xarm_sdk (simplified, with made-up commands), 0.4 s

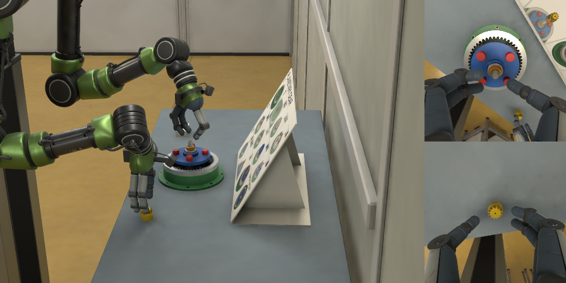R 325 -111 52, 0 0 -100, -3 -100 0, 52, tips 0 -35 145, 12 34 147, -12 34 147. L 391 139 118, 0 0 -100, 74 -67 0, 33, tips 0 26 130, 12 -24 131, -12 -24 131. Base. Camera 748 -1570 852, -16 91 -39, 99 16 -2
right.set_servo_cartesian([324.6, -111.0, 51.8, -180.0, 0.2, -1.9])
right.set_gripper_position(352)
right.move_thumb(0.0, -35.1, 145.5)
right.move_index(11.5, 34.5, 146.5)
right.move_middle(-11.5, 33.9, 147.0)
left.set_servo_cartesian([391.2, 138.7, 118.3, 180.0, -0.1, 47.7])
left.set_gripper_position(222)
left.move_thumb(0.0, 25.7, 129.8)
left.move_index(11.5, -24.3, 130.8)
left.move_middle(-11.5, -24.5, 131.0)
base.move(0.0, 0.0, 0.0)

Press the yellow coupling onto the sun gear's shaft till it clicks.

right.set_servo_cartesian([324.3, -111.2, 37.7, -180.0, 0.1, -1.9])
right.set_gripper_position(311)
right.move_thumb(0.0, -30.3, 145.3)
right.move_index(11.5, 30.8, 146.4)
right.move_middle(-11.5, 30.0, 146.8)
left.set_servo_cartesian([391.3, 170.2, 131.7, 180.0, 0.0, 47.7])
left.set_gripper_position(254)
left.move_thumb(0.0, 27.2, 129.8)
left.move_index(11.5, -25.9, 130.8)
left.move_middle(-11.5, -26.0, 131.0)
base.move(0.1, 0.1, 0.0)
